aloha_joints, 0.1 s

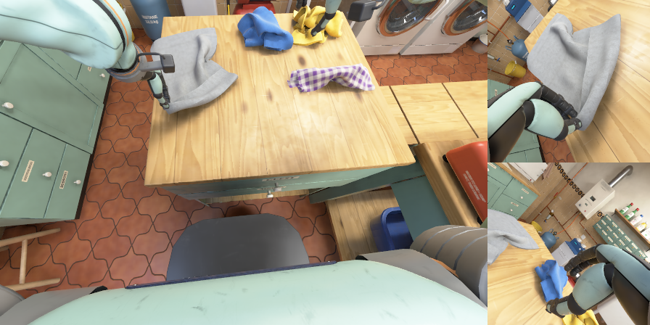R joints 108 88 -79 120 80 -49 62, 582 -186 1012, 31 15 -94, 85 40 35, 49, tips 13 8 105, 18 70 106, 4 71 105. L joints 140 63 -125 122 105 -61 104, 489 150 887, -27 -2 -96, -96 -9 28, 0, tips 15 -35 103, 17 -48 105, 3 -47 105. Torso joints 140. Base. Head -6 54. Camera 197 -8 1220, 34 -6 -94, -10 -100 3
[2.446, 1.101, -2.180, 2.122, 1.824, -1.070, 1.819, 0.00, 0.015, -0.035, 0.103, 0.017, -0.048, 0.105, 0.003, -0.047, 0.105, 1.883, 1.529, -1.375, 2.091, 1.405, -0.854, 1.084, 0.61, 0.013, 0.008, 0.105, 0.018, 0.070, 0.106, 0.004, 0.071, 0.105, 0.140, 0.000, 0.000, 0.000, -0.100, 0.949]

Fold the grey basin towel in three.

[2.445, 1.103, -2.179, 2.130, 1.824, -1.068, 1.816, 0.00, 0.016, -0.054, 0.094, 0.016, -0.031, 0.098, 0.004, -0.039, 0.101, 1.883, 1.528, -1.376, 2.090, 1.405, -0.854, 1.084, 0.61, 0.013, 0.008, 0.105, 0.018, 0.070, 0.106, 0.004, 0.071, 0.105, 0.140, 0.000, 0.000, 0.000, -0.100, 0.948]
